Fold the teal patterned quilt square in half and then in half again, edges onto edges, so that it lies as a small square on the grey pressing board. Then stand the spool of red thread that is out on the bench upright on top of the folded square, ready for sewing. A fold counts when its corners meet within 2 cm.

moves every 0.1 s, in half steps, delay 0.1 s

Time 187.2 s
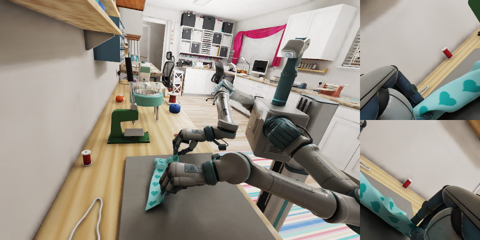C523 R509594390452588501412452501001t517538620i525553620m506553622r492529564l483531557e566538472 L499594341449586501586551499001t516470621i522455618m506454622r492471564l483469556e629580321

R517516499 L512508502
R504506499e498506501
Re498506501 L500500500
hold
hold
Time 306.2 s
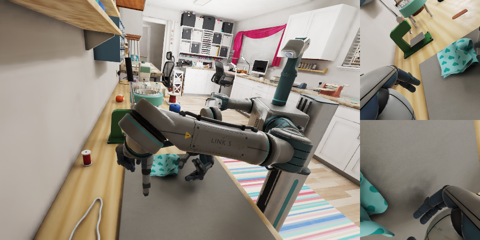C523 R515591359427536442562572467030t515525622i524570623m506570623r492531579l482532570e562556472 L480577336500600500546500411093t515509622i524397619m506397623r492468578l482468571e569546333

R507482504495502494500 Lt500488500i500511503m500512500
R516466509491506487500 Lt500488500i500511503
R524448516487512481500 Lt500490499i500510502m500511499
R530436519484514476500e496478534 Lt500489500i500510501m500511500
R531432530483516474500e495482544 Lt500489500i500514501m500512500
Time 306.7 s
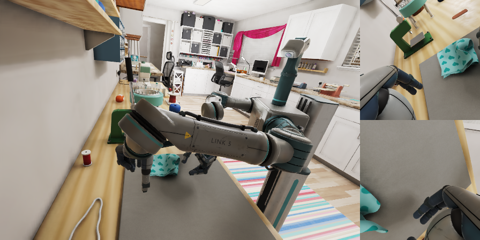C523 R519582361427540444566562458030t515525622i524570623m506570623r492531579l482532570e561552478 L480577336500600500546500411071t515496622i524410623m506410623r492468578l482468571e569546333

R530436538483518472500 Lt500491500i500514500m500512500
R526446546483520474500 Lt500494500i500512500m500512500
R522456551484524478500 Lt500495500i500510500m500512500
R519466554486526479500 Lt500494500i500512500m500512500
R516472557486526479500e507480565 L499500502500498500500t500493500i500513499m500512500
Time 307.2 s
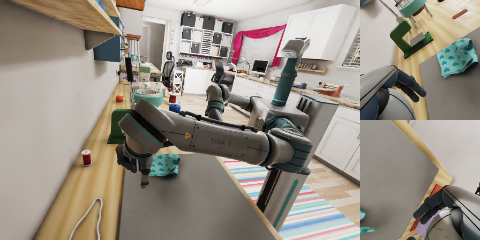C523 R526569372428548450568540439030t515525622i524570623m506570623r492531579l482532570e561546490 L480577336500600500546500411043t515485622i524427623m506427623r492468578l482468571e569546333

R514474558486526479500 L500500515499490498500t500492500i500507500m500505500
R513476560486526479500 L499500529497480497500t500491500i500505499m500505500
R515474561486526479500 L500500540495472496500t500488500
R517474562484526478500e523484563 L501498546495468494500t500496500i500499500m500501500
R515474561484526478500e525486562 L498500548495466494500t500495498i499502500m500504499r500501498l501500499
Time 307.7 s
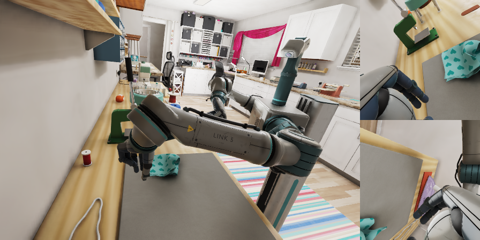C523 R530561390427557462555516418030t515525622i524570623m506570623r492531579l482532570e566539512 L480577342503600498559497420016t515471622i524440622m506439623r492468578l482468571e574547329

R512476562486526479500e529484561 L498500548495466494500t500495500i500501500m500501500r500500499l501500500
R510478562486526479500e533484558 L500500548495466496500t500494499i500499500m500503499
R510482564486526479500e536488559 L500500548495466496500t501490497i499501499m500504498r500501496l501500498
R508486563487528481500e539486556 L498500548495466496500t500499500i500501500m500500499r499500500l500499501
R506488562486530483500e542486553 L498502548494466494500t499501501i500501500m500498501r500500501
